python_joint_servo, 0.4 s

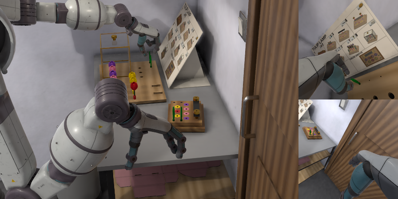R joints 17 1 38 141 21 -114 -24, 419 -406 257, 0 0 -100, 100 0 0, 119, tips 21 -13 152, 30 130 154, 6 130 155. L joints 61 49 -56 58 56 -36 2, 862 567 101, 12 17 -98, -99 9 -11, 14, tips 21 -34 153, 23 -82 155, 9 -54 93. Torso joints 552. Base. Camera -42 -1424 1068, 36 80 -49, 90 -42 -3
right.servo_j([0.291, 0.022, 0.667, 2.455, 0.374, -1.998, -0.425])
right.gripper.move(0.119)
right.move_thumb(0.021, -0.013, 0.152)
right.move_index(0.030, 0.130, 0.154)
right.move_middle(0.006, 0.130, 0.155)
left.servo_j([1.073, 0.858, -0.985, 1.008, 0.981, -0.622, 0.038])
left.gripper.move(0.014)
left.move_thumb(0.021, -0.034, 0.153)
left.move_index(0.023, -0.082, 0.155)
left.move_middle(0.009, -0.054, 0.093)
torso.move(0.552)
base.move(0.000, 0.000, 0.000)

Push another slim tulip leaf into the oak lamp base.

left.servo_j([1.070, 0.856, -0.985, 1.007, 0.974, -0.618, 0.043])
left.gripper.move(0.013)
left.move_middle(0.008, -0.054, 0.093)
